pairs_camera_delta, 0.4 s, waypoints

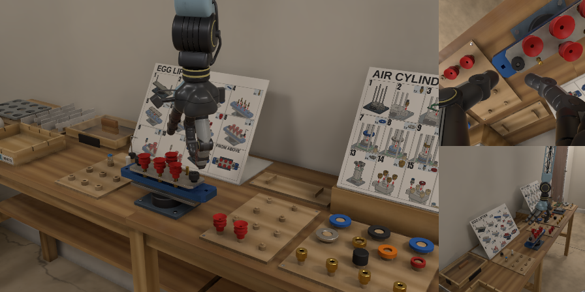R -52 17 1155, -1 91 40, -32 -39 86, 37, tips 0 -31 176, 30 124 157, 0 29 178, -30 123 159. Base. Camera 1381, -1 -93 -36

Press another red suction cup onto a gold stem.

position x=+88 y=+63 z=-95 rotation rx=+0.2 ry=+25.0 rz=+9.9 grip=+2 thumb thumb_x=+0 thumb_y=+0 thumb_z=+0 index index_x=+0 index_y=+0 index_z=+0 middle middle_x=+0 middle_y=+1 middle_z=+0 ring ring_x=+0 ring_y=+2 ring_z=-2 | base forward=+0 left=+0 turn_left=+0.0
